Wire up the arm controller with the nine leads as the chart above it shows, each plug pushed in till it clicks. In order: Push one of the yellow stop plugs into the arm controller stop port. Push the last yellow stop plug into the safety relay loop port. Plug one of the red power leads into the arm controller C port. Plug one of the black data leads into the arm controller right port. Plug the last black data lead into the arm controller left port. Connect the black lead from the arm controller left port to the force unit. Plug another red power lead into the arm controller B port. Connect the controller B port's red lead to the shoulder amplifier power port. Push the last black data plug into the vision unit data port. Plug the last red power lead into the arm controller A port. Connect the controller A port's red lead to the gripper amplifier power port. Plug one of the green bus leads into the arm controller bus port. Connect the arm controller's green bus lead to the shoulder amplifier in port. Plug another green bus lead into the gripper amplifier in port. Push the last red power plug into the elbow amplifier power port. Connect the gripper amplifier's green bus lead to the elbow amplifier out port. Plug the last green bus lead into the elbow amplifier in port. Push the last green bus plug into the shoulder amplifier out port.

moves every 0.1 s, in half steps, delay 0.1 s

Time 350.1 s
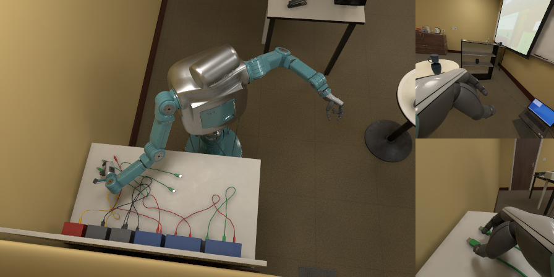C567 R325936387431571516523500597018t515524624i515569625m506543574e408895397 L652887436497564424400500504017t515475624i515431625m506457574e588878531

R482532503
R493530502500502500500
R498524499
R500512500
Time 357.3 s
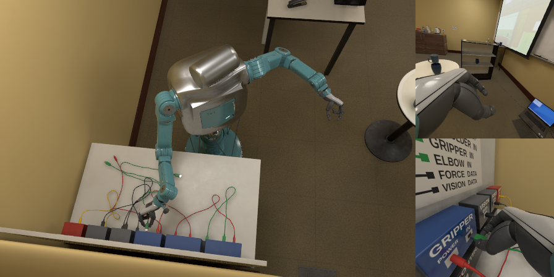C567 R406901302491573432400493506003t517534624i516560626m507545563e422900398 L652887436497564424400500504017t515475624i515431625m506457574e588878531

hold
R501500498501504496500
R502500494503506492500
R501500492502506494500
R498500493
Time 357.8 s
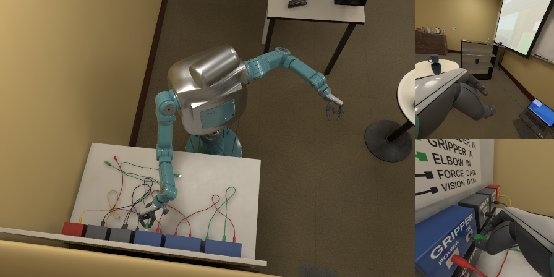C567 R407901301492574433400497508003t517534624i516560626m507545563e424899396 L652887436497564424400500504017t515475624i515431625m506457574e588878531

R498500493
R498500493500502500500
R500500494
hold
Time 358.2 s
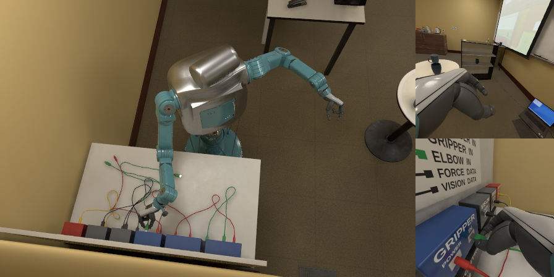C567 R406901300491574433401497510003t517534624i516560626m507545563e425898395 L652886436497564424400500504017t515475624i515431625m506457574e588878531

R501500498t502519493i503481493
Rt502522491i503477491
Rt502526489i504474488
Rt503528487i503470485
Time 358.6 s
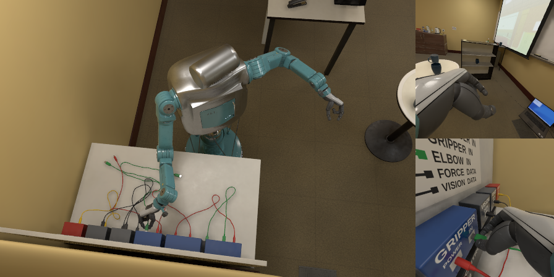C567 R406902300491574433401497511002t517536623i523560626m507545563e425898395 L652886436497564424400500504017t515475624i515431625m506457574e588878531

Rt503529486i499467482
Rt505531484i504465481
Rt505527488i505470486
Rt504520492i504477491m500501499
